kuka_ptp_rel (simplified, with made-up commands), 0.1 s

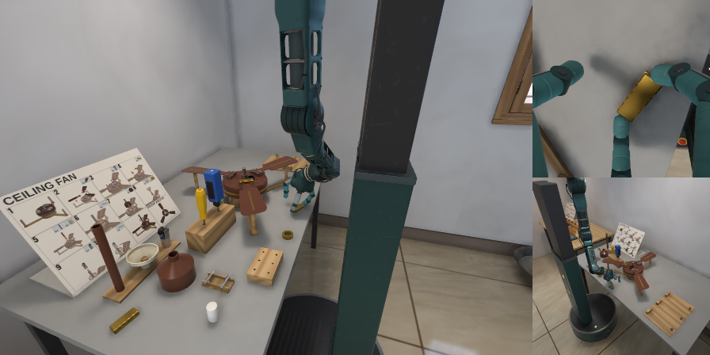R joints 110 -3 53 69 -68 55, 147 -242 745, 31 -14 -94, -85 39 -34, 71, tips 0 -49 153, 36 21 153, -35 20 153. Torso joints 842. Base. Camera -65 596 1249, 34 -85 -41, -93 -36 -3

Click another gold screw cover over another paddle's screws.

GRIP(72.1)
SET_thumb({thumb_x 0.0, thumb_y -1.5, thumb_z 0.0})
SET_index({index_x 11.3, index_y 6.1, index_z 1.9})
SET_middle({middle_x -10.7, middle_y 6.3, middle_z 1.9})
